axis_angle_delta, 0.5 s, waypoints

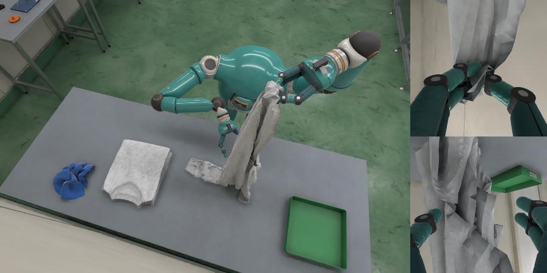R 468 14 211, 64 58 -51, -66 75 3, 96, tips 0 -57 146, 12 56 146, -12 56 146. L 558 71 752, 61 -71 -35, 76 65 0, 0, tips 0 5 146, 12 -4 147, -12 -5 147. Base. Camera 961 -3 1218, -45 -13 -88, -28 96 1

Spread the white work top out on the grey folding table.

right position: -0.7 2.5 0.4; rotation: -0.14 -0.99 -0.01 2.3; gripper: 9.6; thumb: 0.0 -0.2 0.0; index: 0.0 0.0 0.0
left position: 0.0 0.0 0.2; rotation: -0.53 -0.84 -0.09 0.1; thumb: 0.0 -2.8 -1.8; index: 0.0 2.3 -1.3; middle: 0.0 2.1 -1.2
base: 0.0 0.0 0.0
